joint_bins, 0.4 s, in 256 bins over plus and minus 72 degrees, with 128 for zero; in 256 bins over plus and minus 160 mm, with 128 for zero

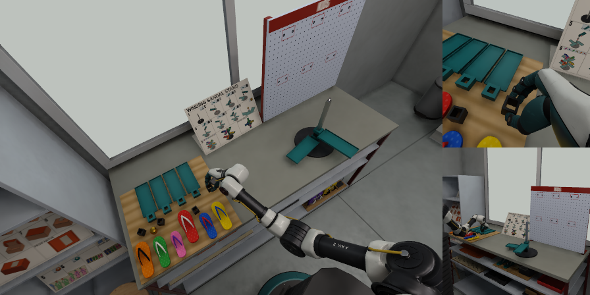R joints 43 -5 68 5 -64 29, 695 -144 98, 15 43 -89, 95 -32 1, 23, tips 15 27 124, 24 65 125, 6 65 125, -10 43 56, -22 42 51. Torso joints 330. Base. Camera 258 104 1025, 47 -39 -79, -75 -65 -12

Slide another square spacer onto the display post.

124 132 140 127 121 134 23 128 128 128 128 128 128 128 128 128 128 128 128 128 128 128 128 128 128 128
